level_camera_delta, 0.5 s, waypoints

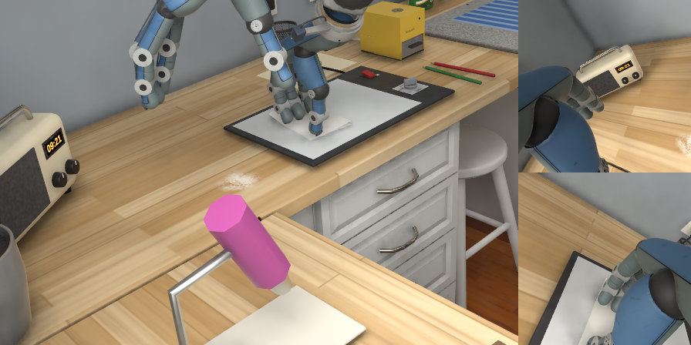R 21 571 1269, -1 100 1, -54 -1 84, 56, tips 27 32 197, 37 114 199, 7 115 200, -22 116 194. L -97 356 952, 0 100 0, 100 0 -8, 154, tips 27 17 196, 37 -167 198, 7 -168 200, -22 -169 194. Camera 1368, -5 47 88, 99 11 0

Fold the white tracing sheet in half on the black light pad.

R497507505501500500531t501476501i500509500m500510500r500509500 L500500500500500500500i500500500m500500500
